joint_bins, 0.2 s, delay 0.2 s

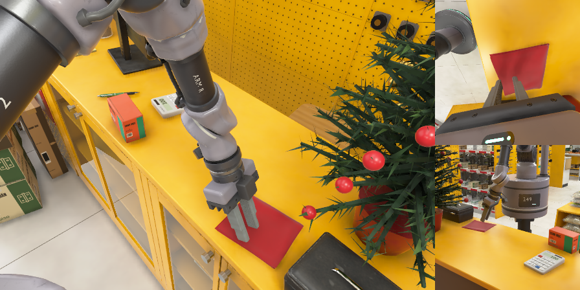R joints 30 52 105 -57 39 -55, 365 -311 1021, -22 -34 -92, 84 -55 0, 28. Torso joints 355. Camera 8 -246 1580, 74 1 -68, 5 -100 4

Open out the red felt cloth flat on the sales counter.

128 130 127 126 126 131 66 128
